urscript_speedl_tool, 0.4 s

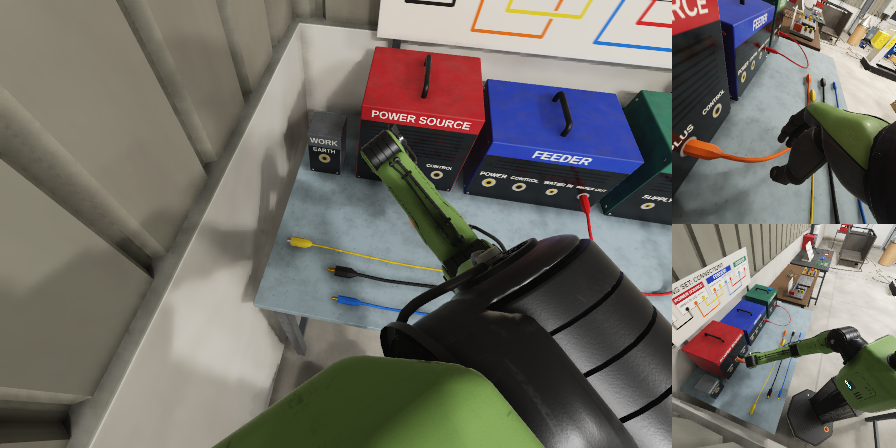R 189 661 484, -3 96 26, 94 12 -33, 39, tips 15 19 125, 24 73 125, 7 74 125, -10 40 66. Base. Head -33 58. Camera 799, 0 85 53, 100 0 0

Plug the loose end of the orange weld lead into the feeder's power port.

speedl(in_tool([0.002, 0.002, 0.000, 0.00, 0.00, 0.00]), a=5)
rq_move(150)
set_thumb([0.000, 0.000, 0.000])
set_index([0.000, 0.000, 0.000])
set_middle([0.000, 0.000, 0.000])
set_ring([0.000, 0.000, 0.000])
set_base([-0.190, 0.014, -0.391])
set_head([0.00, 0.00])
